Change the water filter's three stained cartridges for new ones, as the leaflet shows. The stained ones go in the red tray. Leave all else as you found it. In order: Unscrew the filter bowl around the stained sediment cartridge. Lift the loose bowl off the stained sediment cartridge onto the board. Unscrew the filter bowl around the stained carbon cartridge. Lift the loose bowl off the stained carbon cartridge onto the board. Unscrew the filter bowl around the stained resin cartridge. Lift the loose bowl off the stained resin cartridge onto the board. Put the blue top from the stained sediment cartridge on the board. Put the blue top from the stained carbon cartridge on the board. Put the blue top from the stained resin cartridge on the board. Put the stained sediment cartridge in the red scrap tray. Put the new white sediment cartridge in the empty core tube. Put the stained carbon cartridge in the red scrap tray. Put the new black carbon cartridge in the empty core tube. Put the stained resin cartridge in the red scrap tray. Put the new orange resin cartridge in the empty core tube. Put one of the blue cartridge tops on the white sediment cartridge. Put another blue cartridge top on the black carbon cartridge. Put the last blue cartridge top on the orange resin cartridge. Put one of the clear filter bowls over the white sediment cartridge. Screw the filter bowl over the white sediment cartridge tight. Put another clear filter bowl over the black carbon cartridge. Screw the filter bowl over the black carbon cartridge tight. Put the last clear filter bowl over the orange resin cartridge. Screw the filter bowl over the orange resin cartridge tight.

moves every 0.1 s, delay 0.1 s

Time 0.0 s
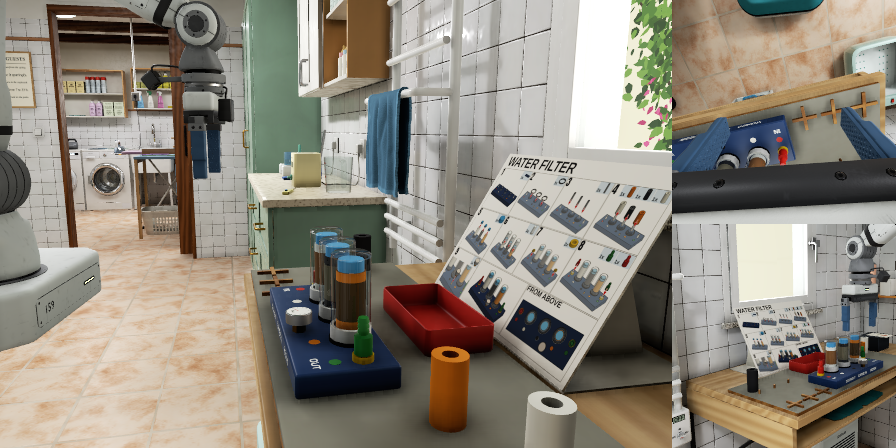C511 R446519467501600501498499600110e362423465

hold
B500500496
B500500486
B500500469
R500500499 B500500451
B500500433
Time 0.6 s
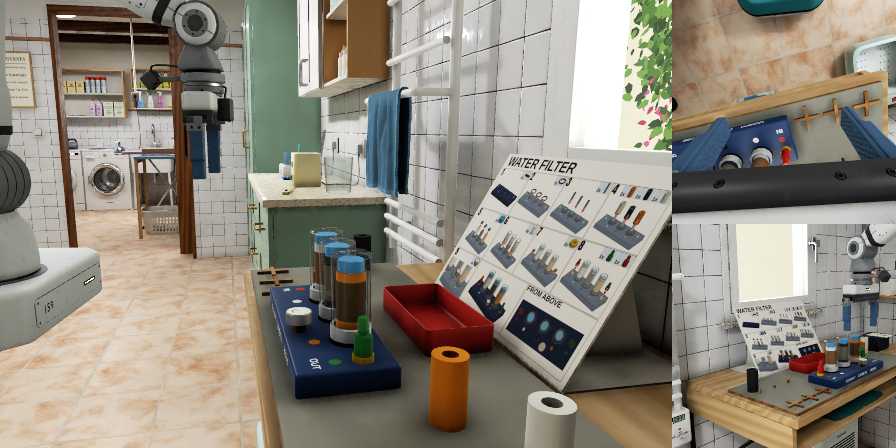C511 R446519465501600501500499600110e362423464

R500500499 B500500418
B500500405
R500500499 B499499398
B500498395
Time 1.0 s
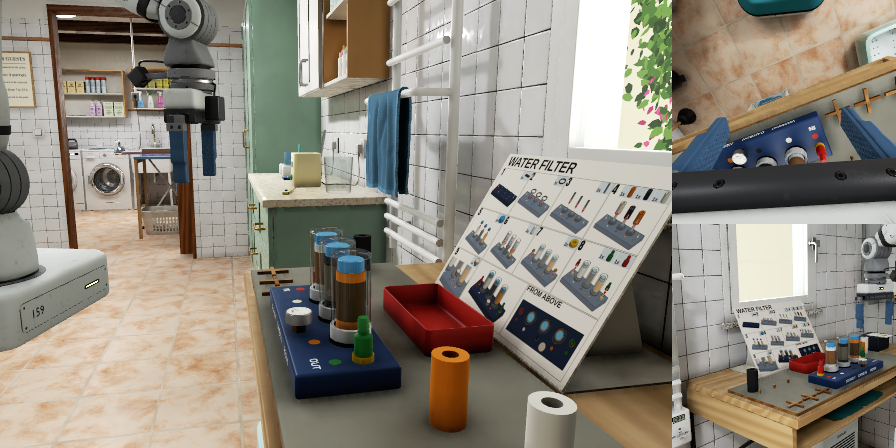C511 R445519448501600501515499599110e362423461

R500500499500501500500 B500497393
B499498398
B500496406
B501495422
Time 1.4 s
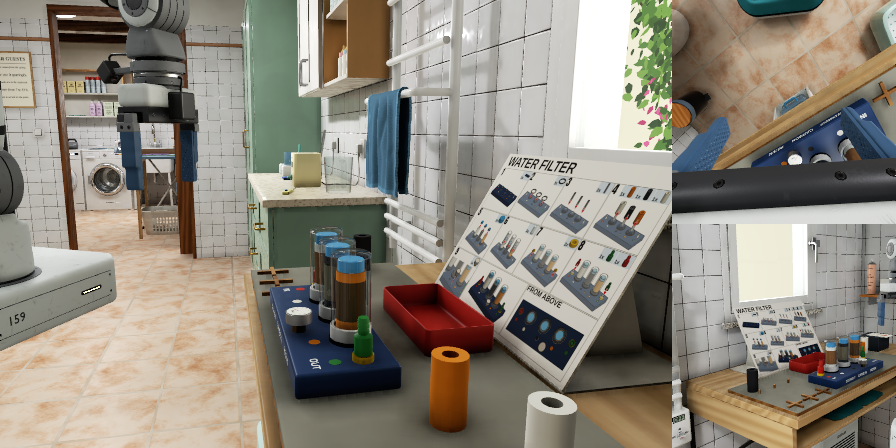C511 R439519425501600500539499592110e361423455

B500496438
R500499503 B499495455
R500499502500499500500 B502494474
B508494485
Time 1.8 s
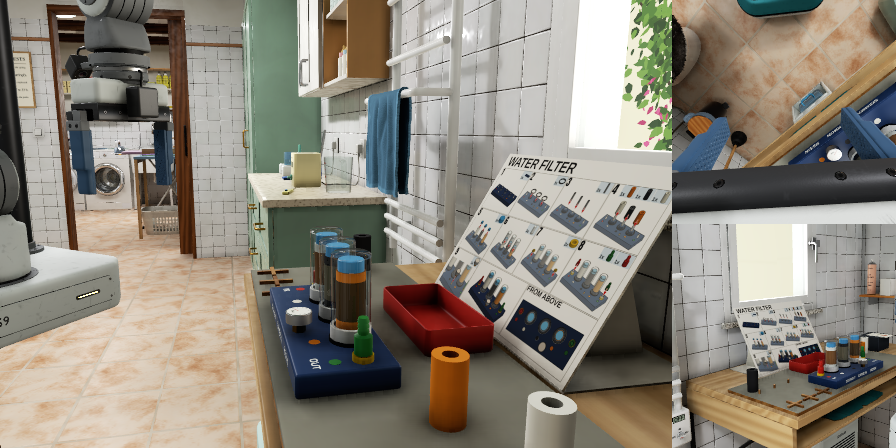C511 R434519414501600500549499587110e360423454

B517494491
R502501500 B526494501
B534496509
B541497515
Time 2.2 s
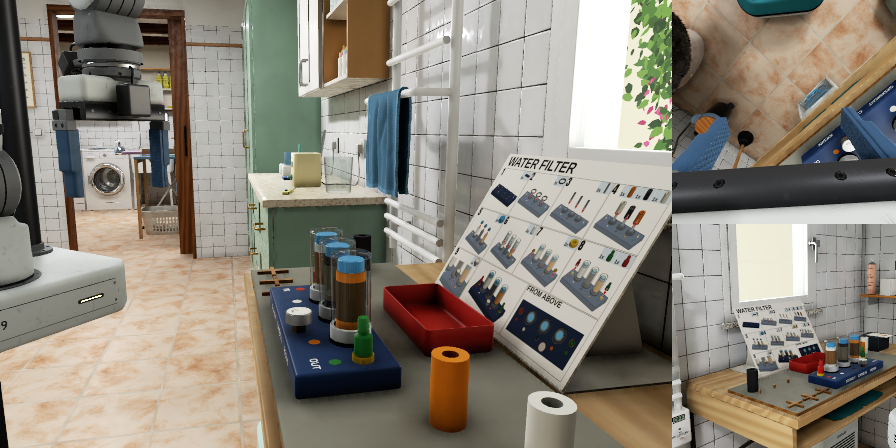C511 R437519405501600500553499585110e365423449

B547498516
B550498516
B551499516
B551499516
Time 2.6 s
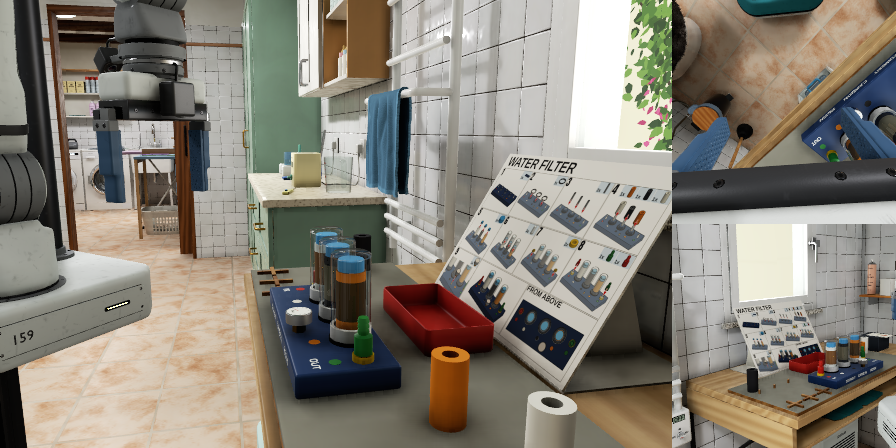C511 R455519395501600500553499585110e386423437

B550500516
B546500516
B540501516
B532501516
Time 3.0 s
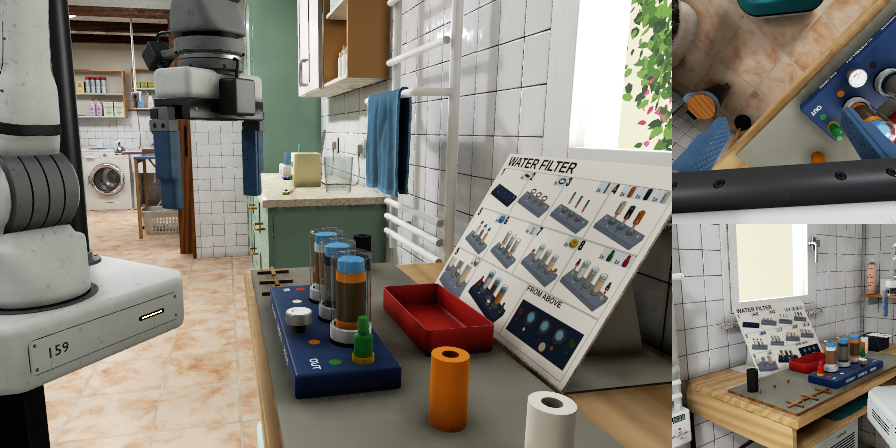C511 R471519386501600500553499585110e399423429

B523501516
B514501515
B506502515
B501502521
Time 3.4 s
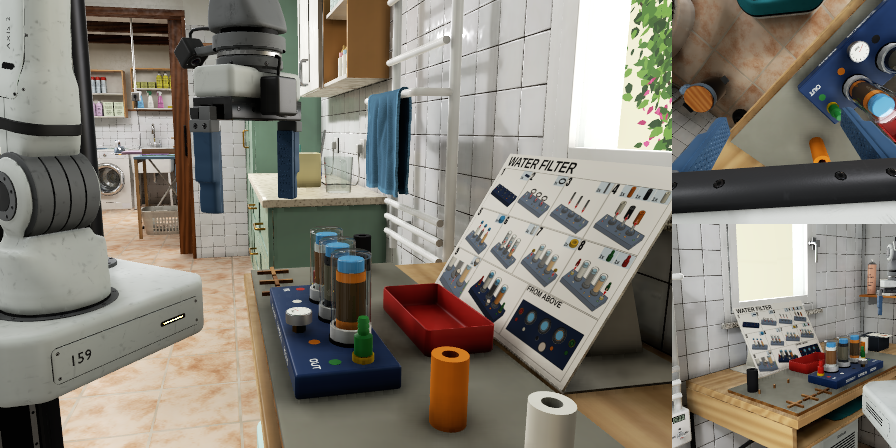C511 R480519381501600500552499585110e408423424

B500503531
B500503546
R501500501 B500503562
B500503577
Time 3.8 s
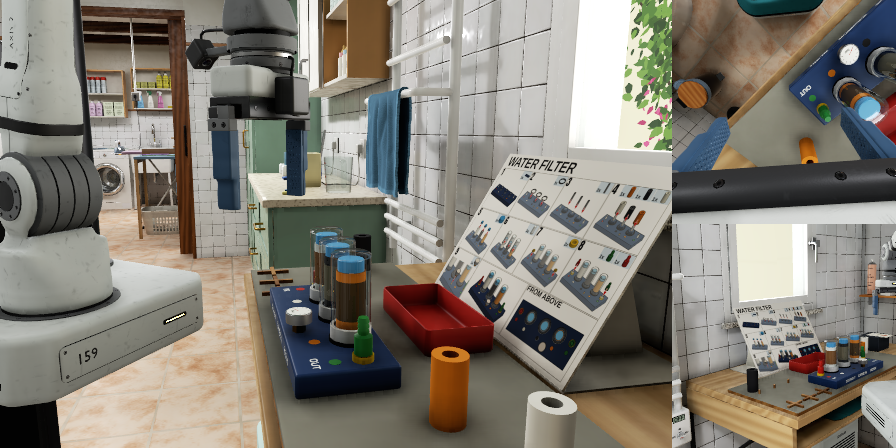C511 R483519386501600500547499588110e409423425

B500504588
B501505600
R500500501 B501505606
B502506608
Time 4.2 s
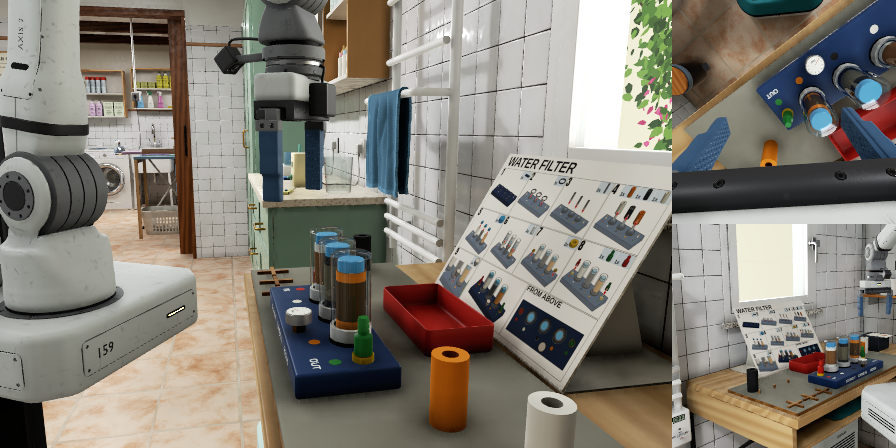C511 R489519403501600501532499595110e409423428

B502506602
B500505592
B500507579
B500508564
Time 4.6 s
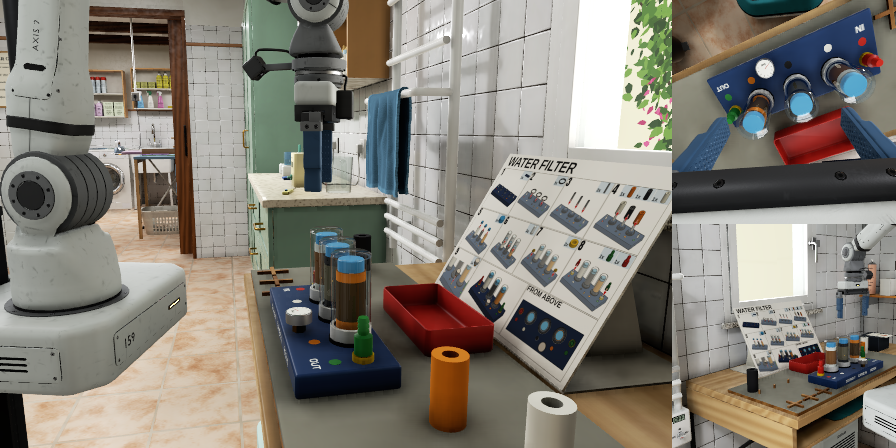C511 R495519425501600501510499599110e411423433

R501501499 B498507548
R498499497 B498509531
hold
hold
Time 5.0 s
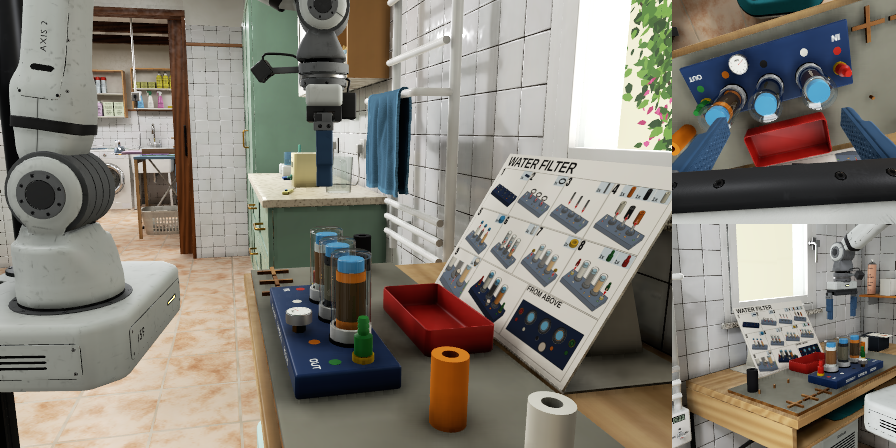C511 R496519438501600501499499600110e412423435

R499499498
hold
hold
hold
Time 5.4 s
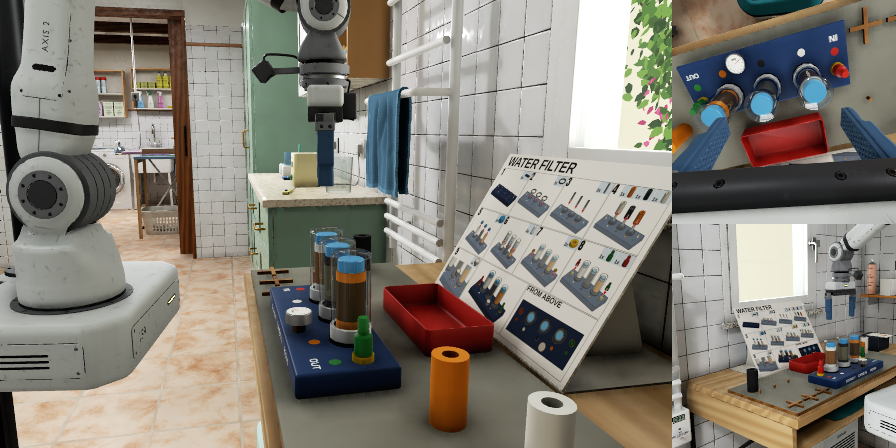C511 R496519438501600501498499600110e412423435

hold
R500501502500508500460 B500500500
R500503503500515500460
R501505504500518500460
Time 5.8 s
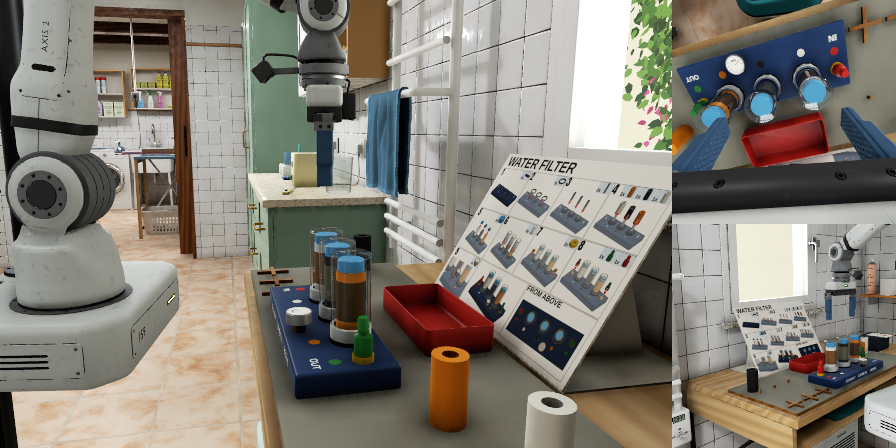C511 R496519438501600501506499600109e413423436

R499505505500518500462
R499505506500518500500
R500507507500518500500
R500508507500518500500
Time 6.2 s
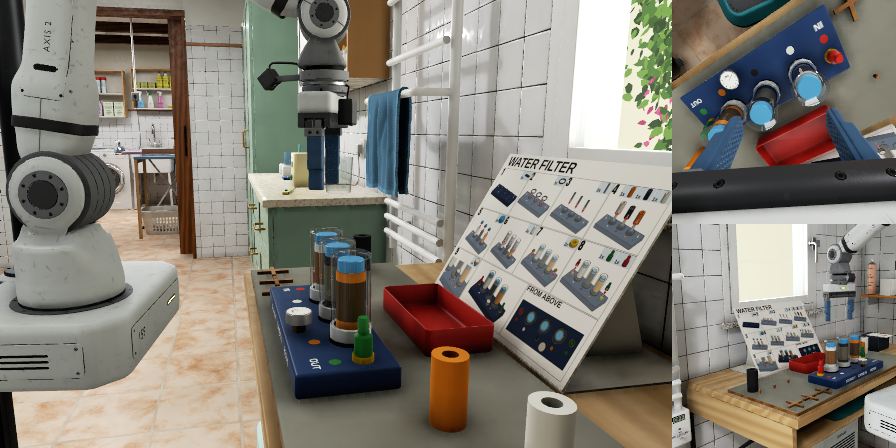C511 R496521440501600500529499596077e413423436

R499508507500518500500
R500508508500518500500
R501509508500518500500
R501510509500518500500
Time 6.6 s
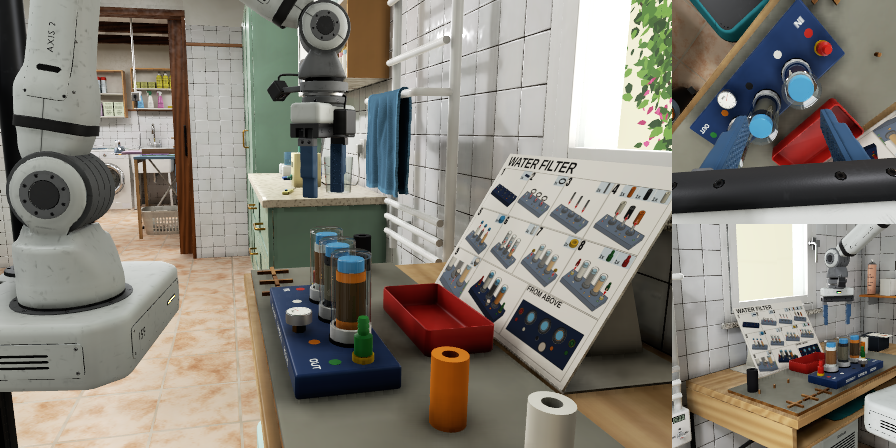C511 R496525443501600500554500584068e415423436

R501511509500518500500
R500510508500518500500
R500509506501518500500
R501508505501518500500
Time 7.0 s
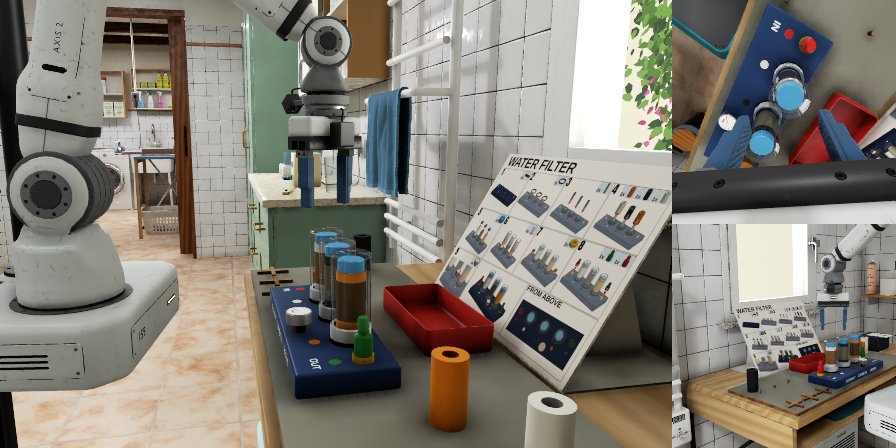C511 R497530447501600499577500564066e418424437

R501508505500518500500
R500507504500518500500
R500506502500518500500
R499505500500518500500
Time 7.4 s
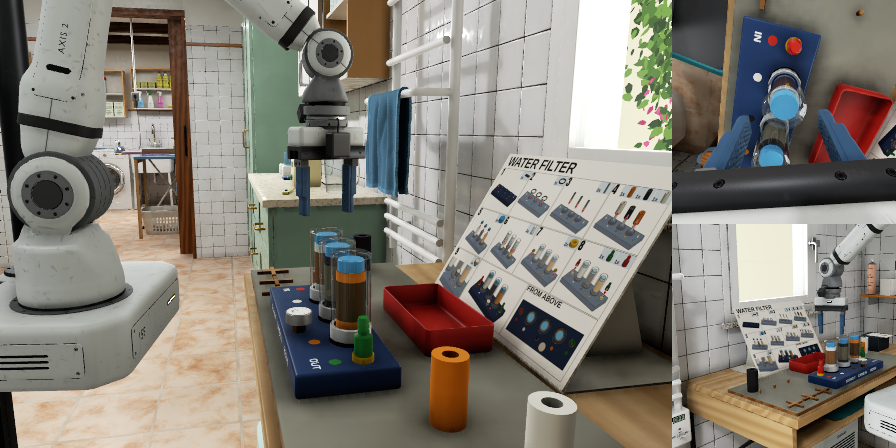C511 R497533449501600500590500545066e420424438

R499504500500517500500
R499502500500511500500
hold
hold
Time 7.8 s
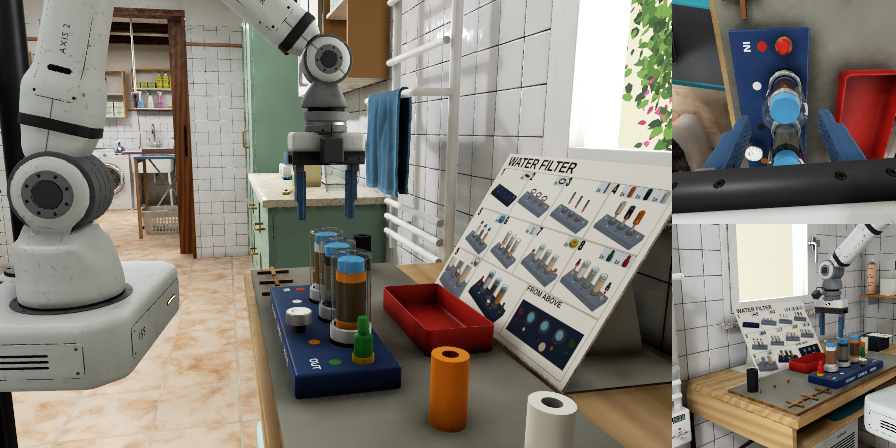C511 R497534449500600499597500523066e421424438

R500512501
R500523501
R501528501
R500526500
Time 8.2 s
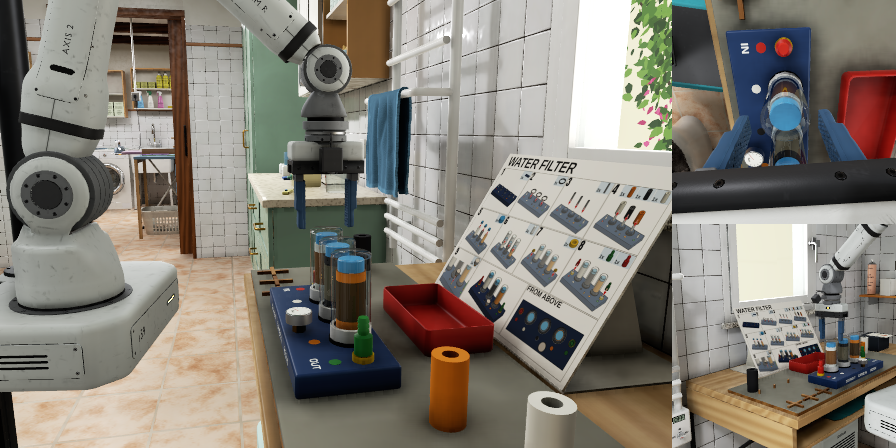C511 R498541449500600499597500523066e426426439

R499516500
R500505500
hold
R500500500500500499474
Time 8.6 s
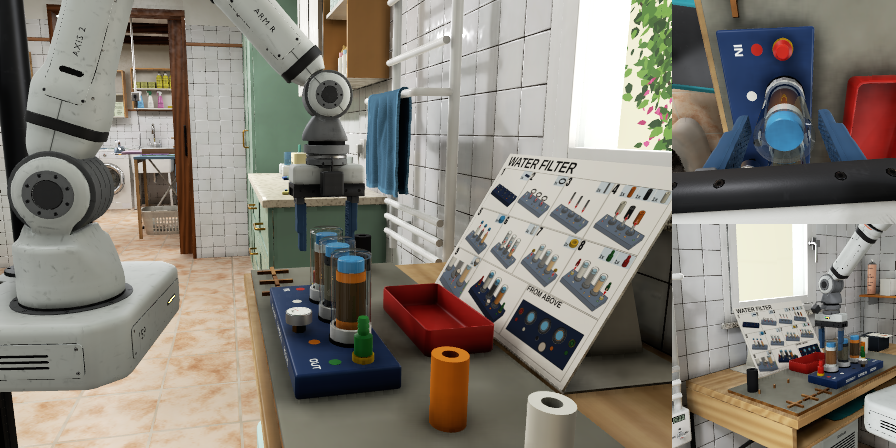C511 R497546449500600499597500523066e429426439

R500500500
hold
hold
hold
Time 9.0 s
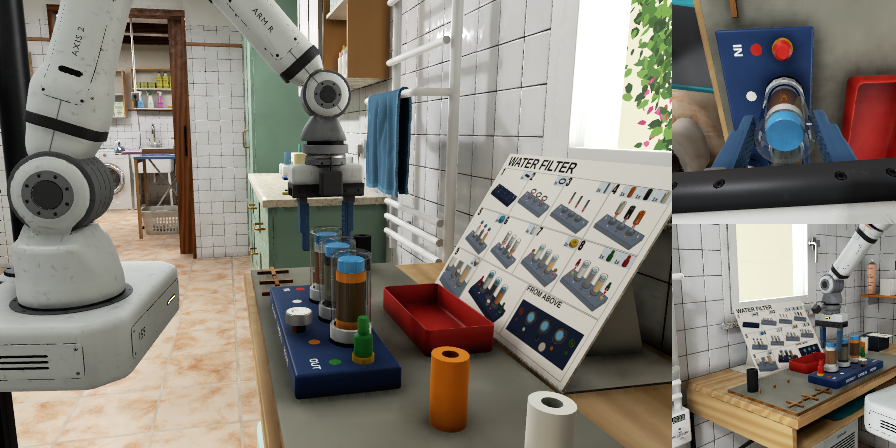C511 R498546449501600499597499523052e429426439

hold
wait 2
R500500500500477500500
R500500500500454500500
R500500499500444500500
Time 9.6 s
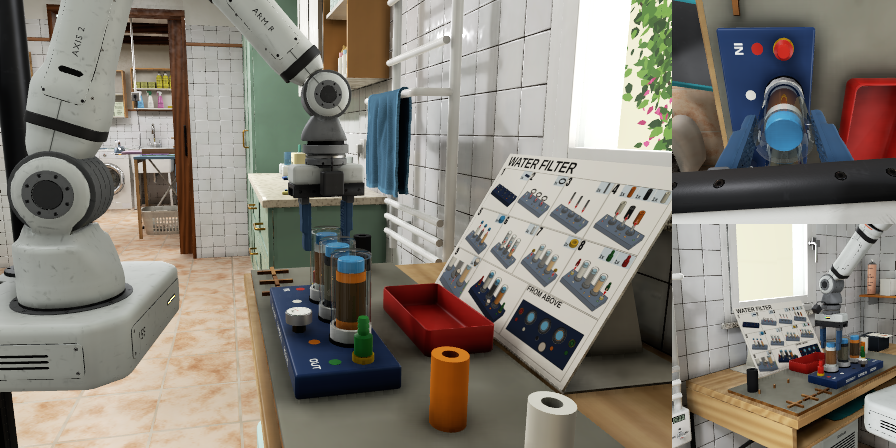C511 R497546449501600500594499534052e429426439

R501501499500444500500
R501501500500444500500
R502501500500444500500
R501501500500443500500
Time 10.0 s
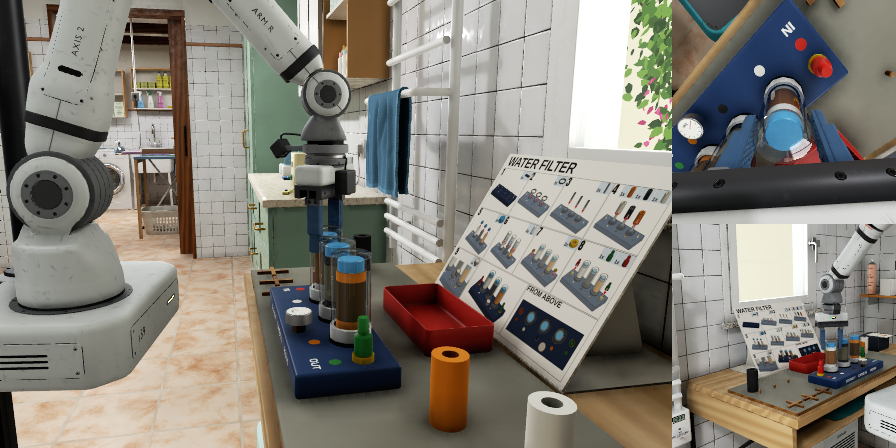C511 R496546449501600501529499596052e429426439

R501501500500443500500
R502501500500444500500
R502501500500444500500
R502501501500443500500
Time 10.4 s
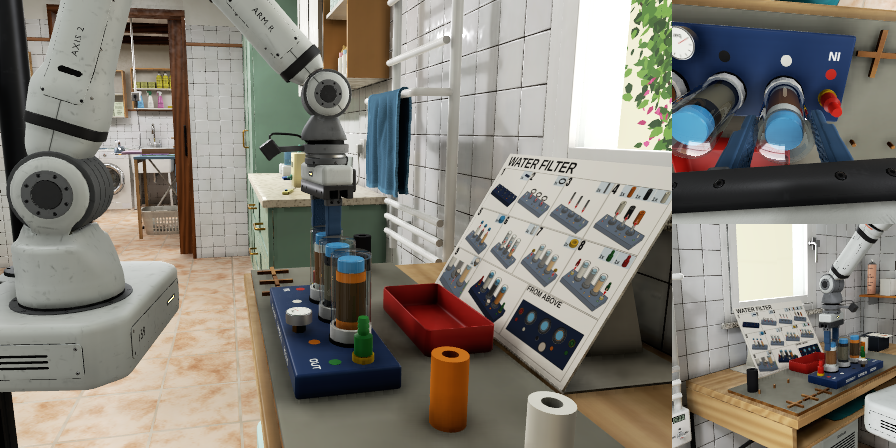C511 R496546448500600501448499586052e429426439

R502501501500443500500
R501501502500444500500
R501501502500444500500
R501501502500444500500
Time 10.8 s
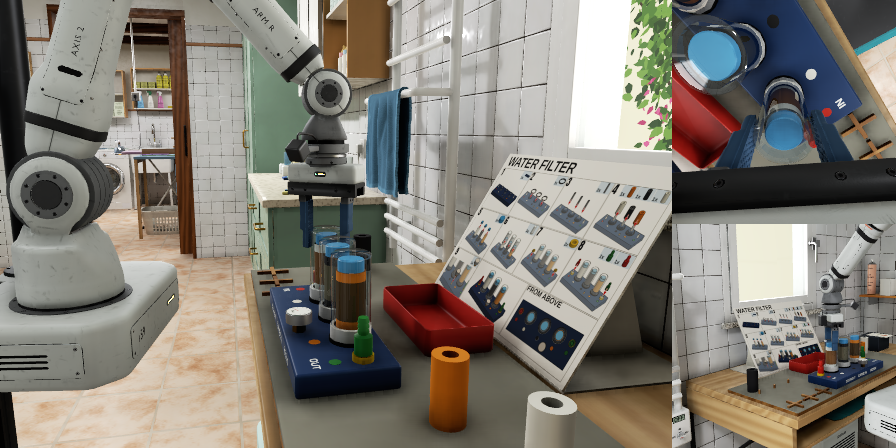C511 R496546447499600501404499529052e429426439

R501502502501444500500
R500502502501443500500
R500502501501443500500
R500502501500444500500
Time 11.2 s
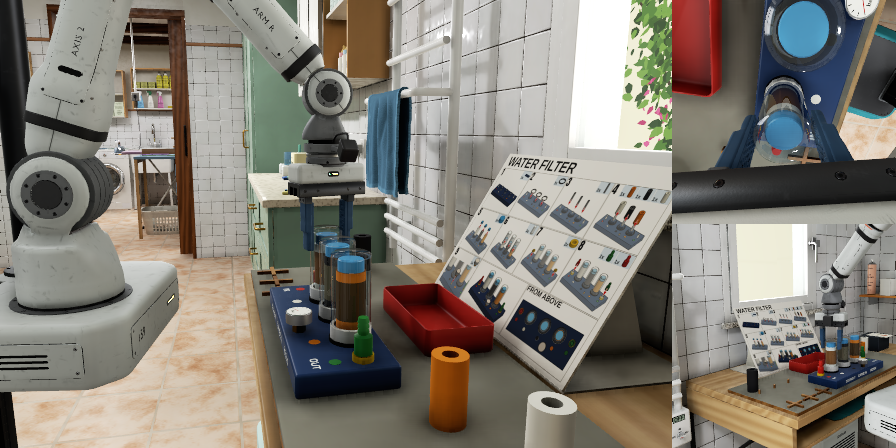C511 R497546447499600500414499449052e429426439

R500502502500448500514
R500502501500466500508
hold
R500502501
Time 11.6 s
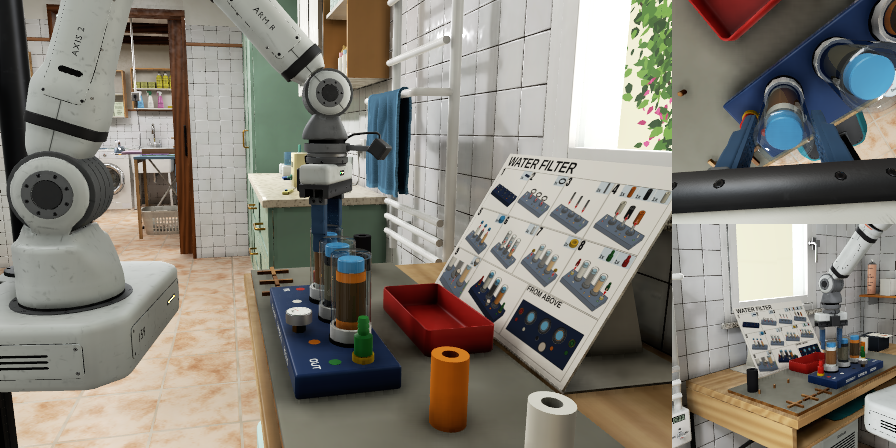C511 R498546447499600499467499406055e429426439

hold
hold
hold
hold
R500499500500523500500
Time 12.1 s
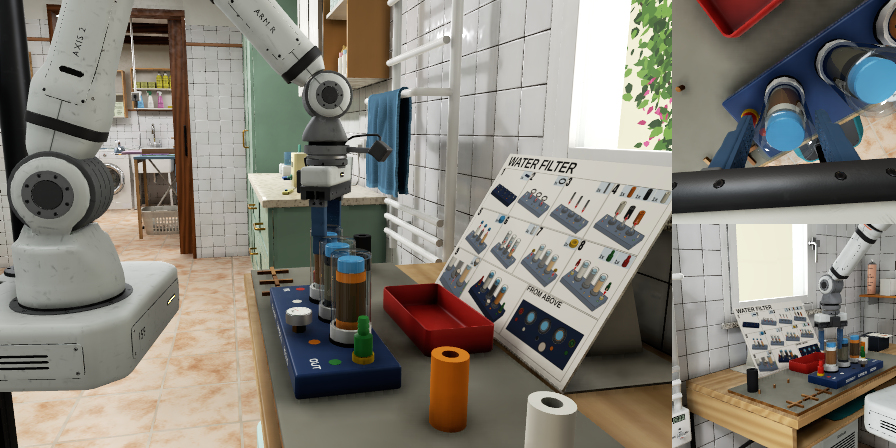C511 R498547447499600499468499405060e429426439

R500499500500546500500
R500500500500556500500
R500500500500556500500
R500500499500556500500
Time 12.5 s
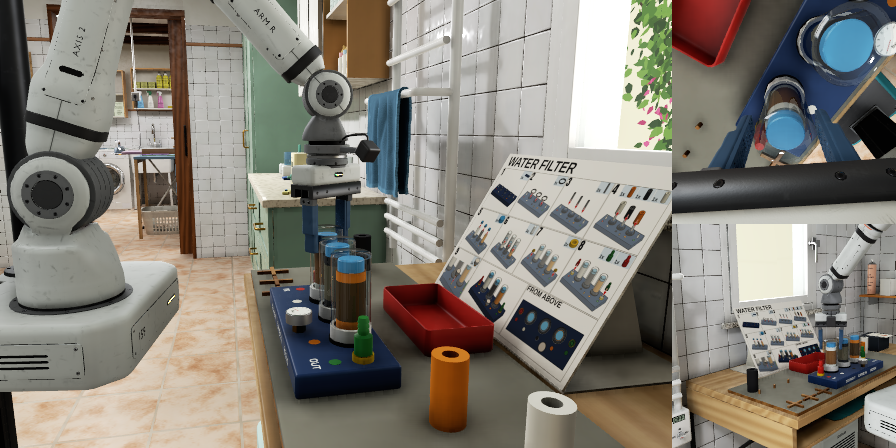C511 R497546447499600500424499435060e429426439

R500499499500556500500
R499499500500557500500
R499500500500557500500
R500501500500556500500
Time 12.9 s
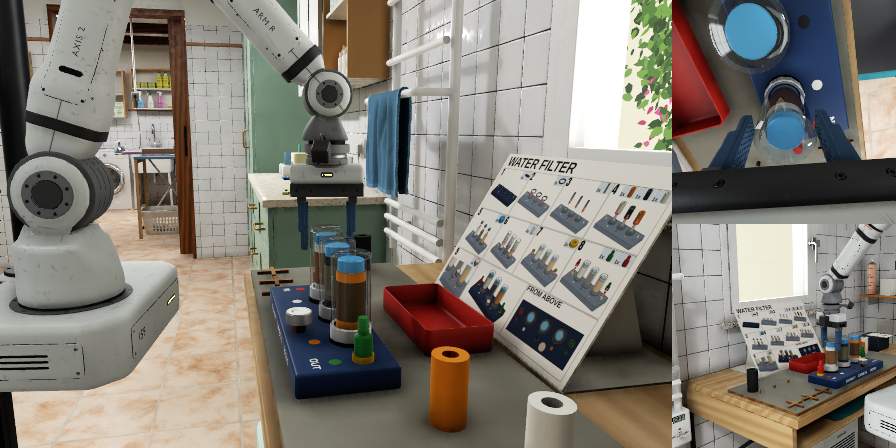C511 R496546448499600501403499523060e429426439

R500501500500556500500
R500500500500556500500
R500499500500557500500
R500499500500557501500
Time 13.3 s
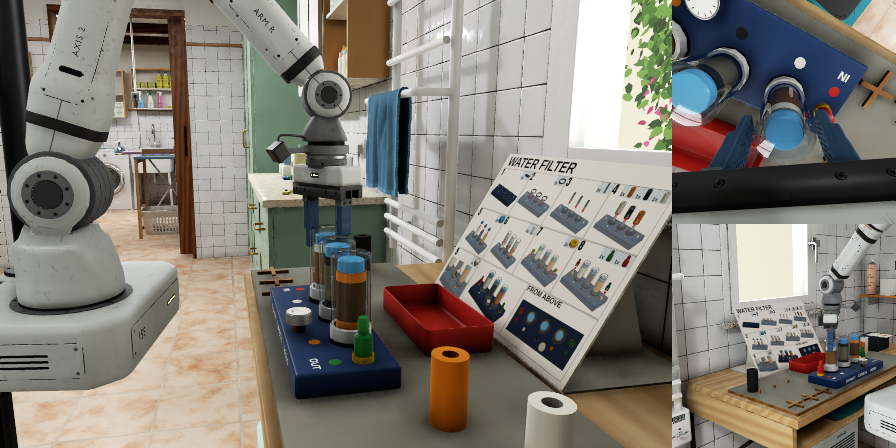C511 R496546449501600501451499587060e429426439

R500499500500556501500
R500499499500556500500
R500499499500556500500
R500500500500557500500
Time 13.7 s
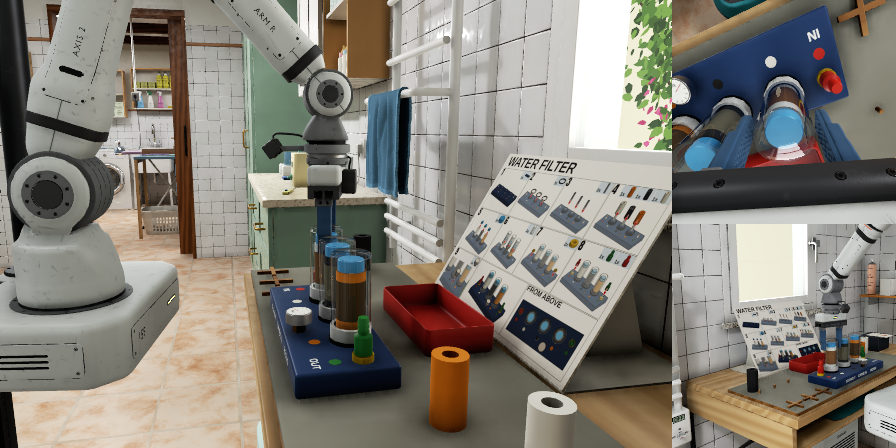C511 R497546449501600500532499595060e429426439

R501500501500557500500
R500500501500556500500
R500500500500556500500
R500500500500556500500
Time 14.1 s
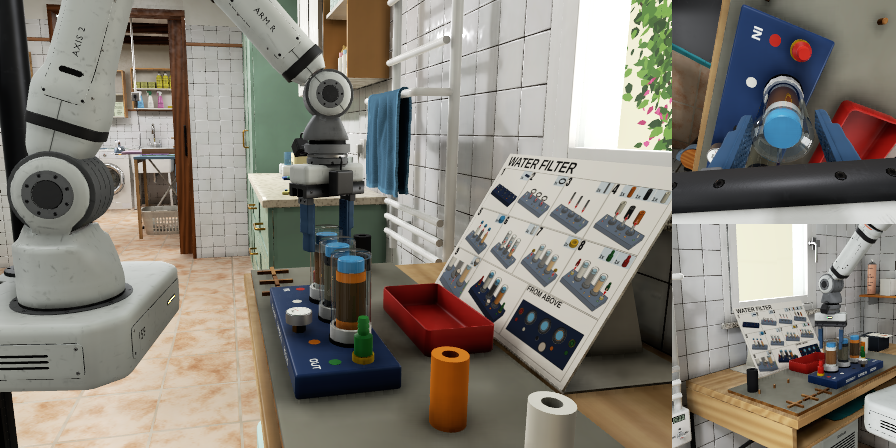C511 R498546449501600500592500540060e429426439

R500500500500556500500
R500500500499556500500
R500500500499557500500
R500500500500557500500
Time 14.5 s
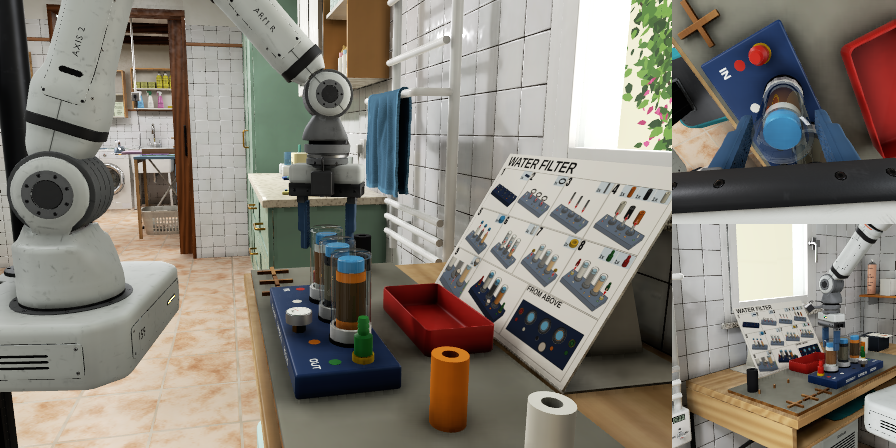C511 R498546448500600498591500460060e429426439

R499500500500553500500
R499499500500533500500
R500499500500512500500
R500500500
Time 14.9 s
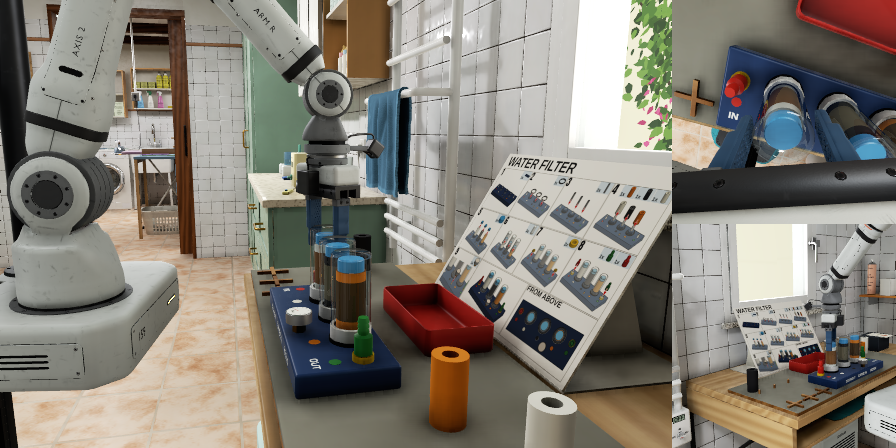C511 R498546448499600499553500415060e429426439

R500500500500500500482
hold
hold
hold
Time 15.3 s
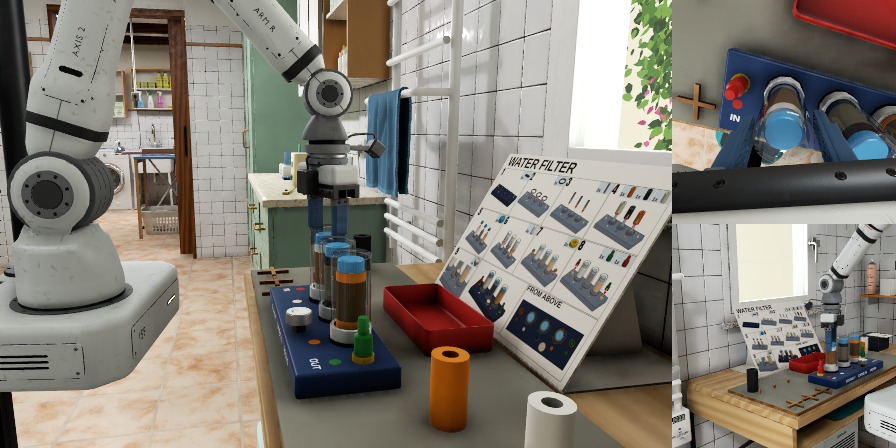C511 R498546448499600499551500414052e429426439

hold
hold
R500500499500477500500
R500499499500453500500
R500499499500444500500
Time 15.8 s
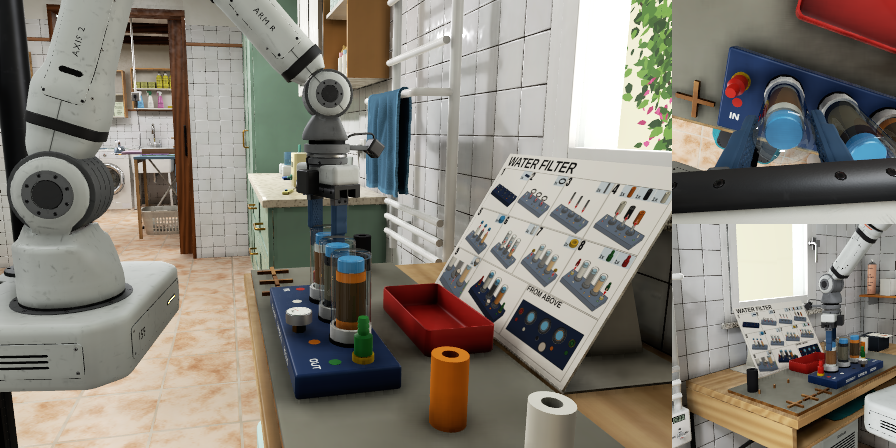C511 R498546448499600499569500428051e429426439

R500499499500443500500
R499499500500443500500
R499499500501443500500
R500499500501443500500
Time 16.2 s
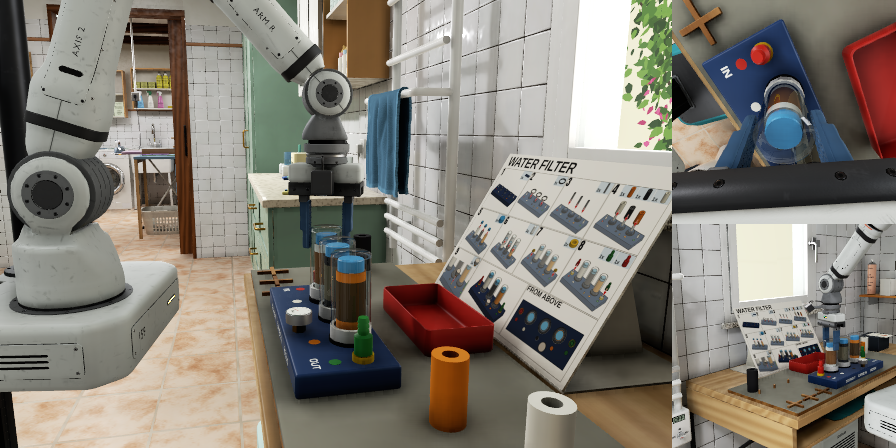C511 R498546449500600499600500503051e429426439

R500499500501444500500
R500499500501444500500
R500499500501443500500
R500499500501443500500
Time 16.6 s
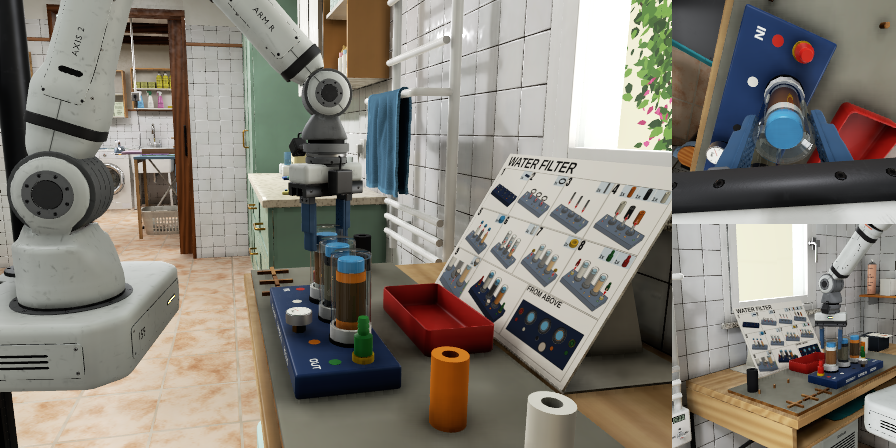C511 R497546449501600500565500576051e429426439

R500499500501444500500
R500499500501444500500
R500499500501443500500
R500499500501443500500
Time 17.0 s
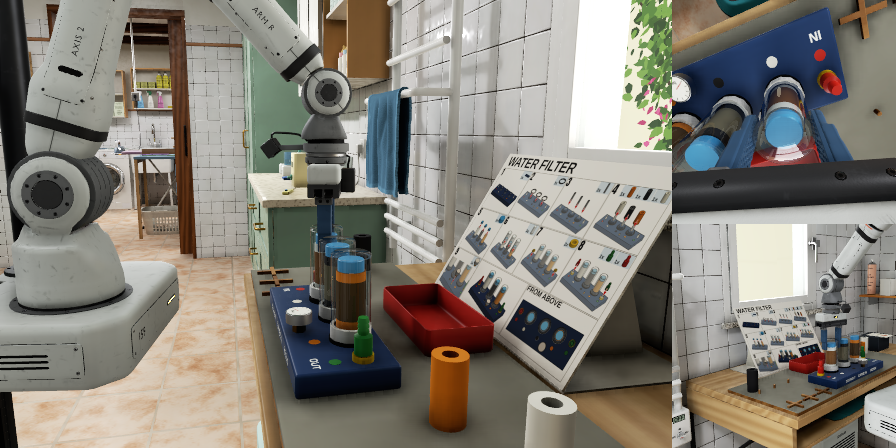C511 R496546449501600501488500599051e429426439

R500499500501444500500
R500499500501444500500
R500499500500444500500
R500500501500443501500
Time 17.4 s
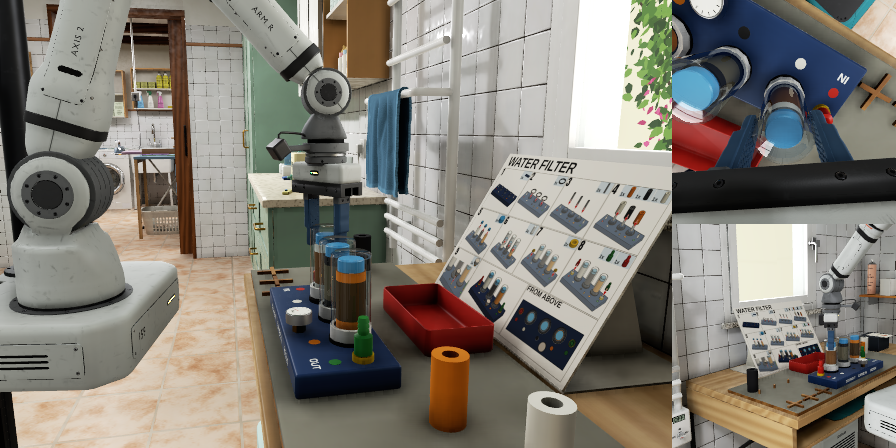C511 R496546448500600501418500558051e428426439

R500500501500443501500
R500500501500443501500
R500500501500444501500
R500500501500444501500
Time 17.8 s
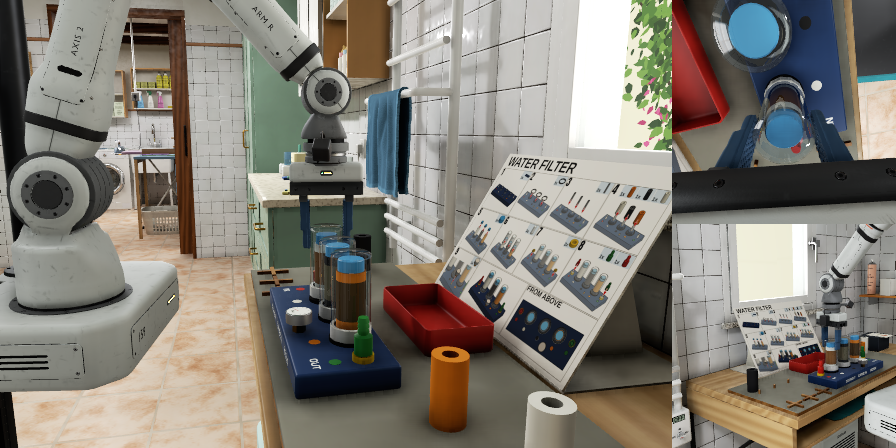C511 R496546447499600501401500488051e428426439

R500500501500443501500
R500500501500443501500
R500500501500447500515
R500500501500467500508
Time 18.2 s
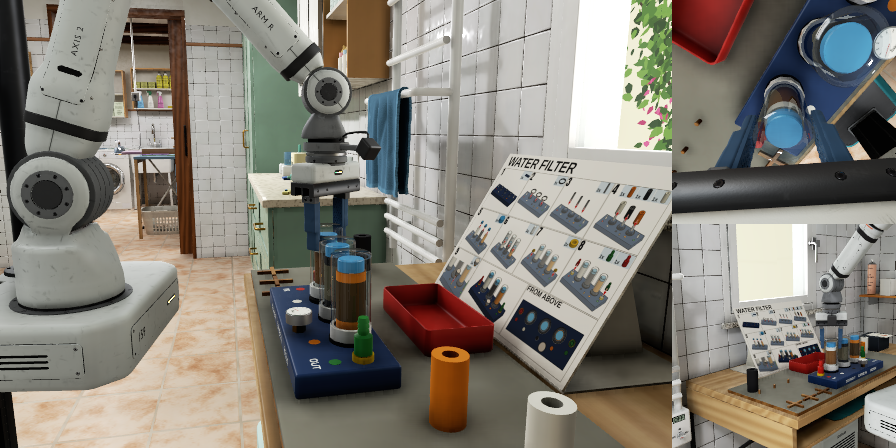C511 R497546447499600500442500419051e428426439

R500500501500488501500
hold
R500500500500500500500
hold
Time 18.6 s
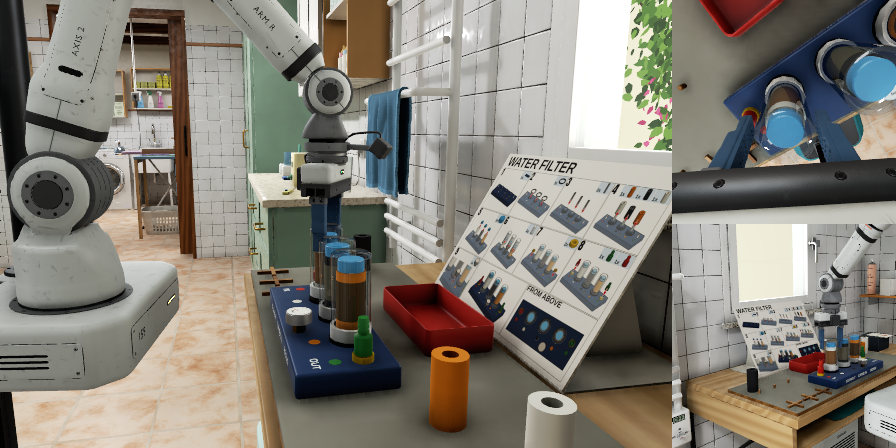C511 R498546447498600500468499405059e429426439

hold
hold
R500499499500523500500
R500499499500546500500
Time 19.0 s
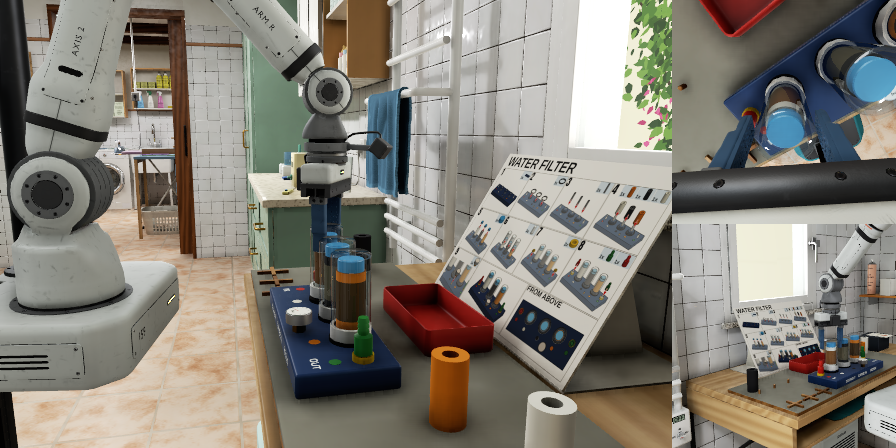C511 R498546447498600500465499406059e429426439

R499500499500556500500
R499500500500556500500
R499500500500556500500
R500500500500557500500
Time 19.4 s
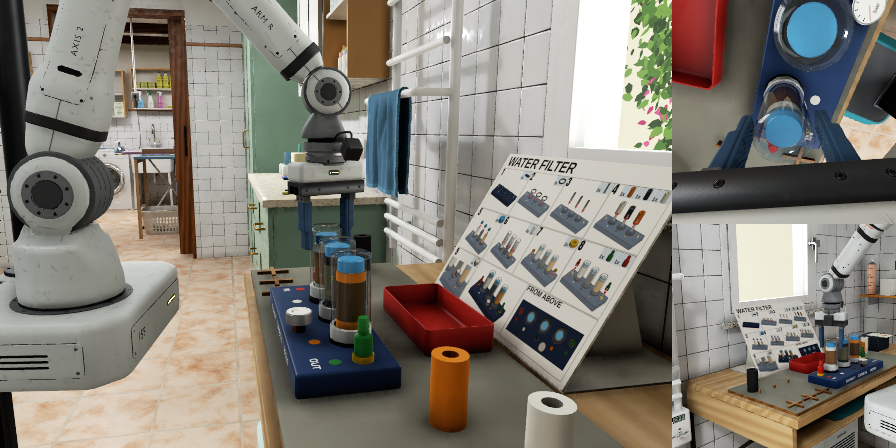C511 R496545447499600501404500471059e428426439

R500500499500557501500
R501500499500556501500
R501500500500556500500
R500500500499557500500
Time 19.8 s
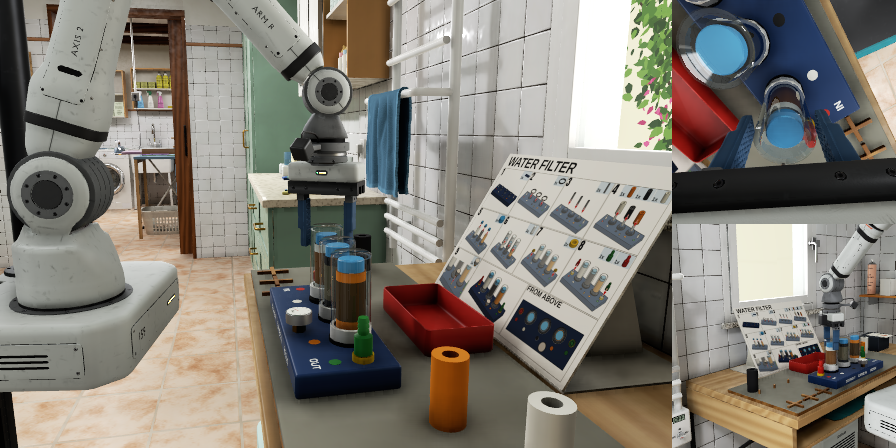C511 R496546448500600502414499551059e429426439

R499499500500557500500
R500499500500556500500
R500500500500556500500
R500500501500556500500
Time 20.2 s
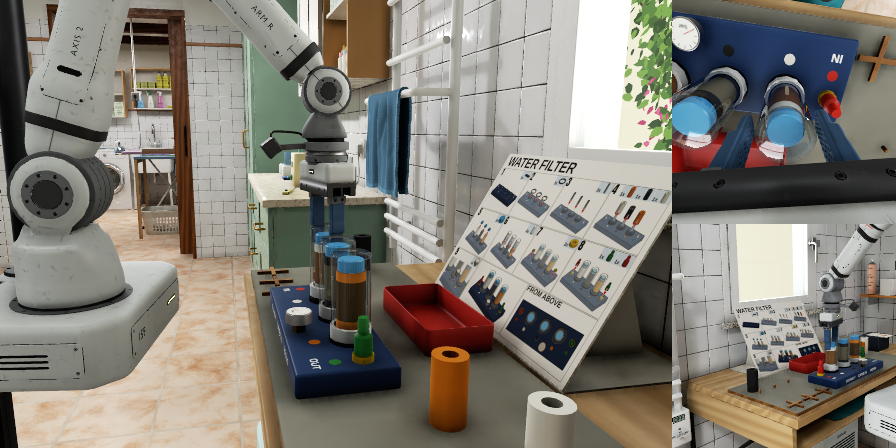C511 R496545448501600501470499595059e428426439

R500500501500556500500
R500500500500557500500
R500501500500557500500
R500500500500556500500
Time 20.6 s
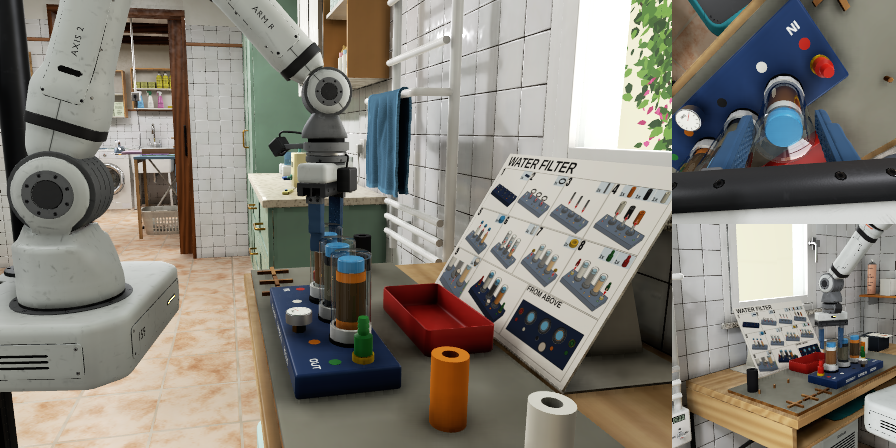C511 R497546449501600500551499586059e428426439

R500500500500556500500
R500500500500556500500
R499500500500557500500
R499500500500557500500
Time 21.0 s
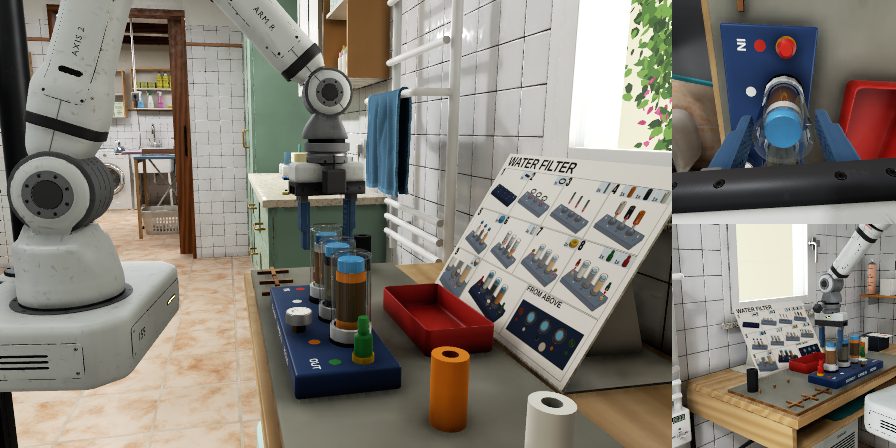C511 R498546449500600499599500510059e429426439

R500500500500556500500
R500500500500556500500
R500499500500556500500
R500499500500553500500
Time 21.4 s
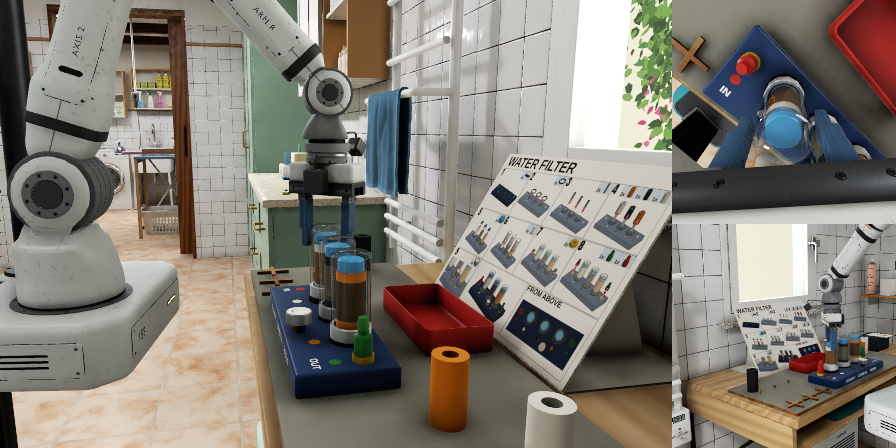C511 R498546448499600499574500433059e429426439

R500499500500534500500
hold
hold
R500500500500500500482
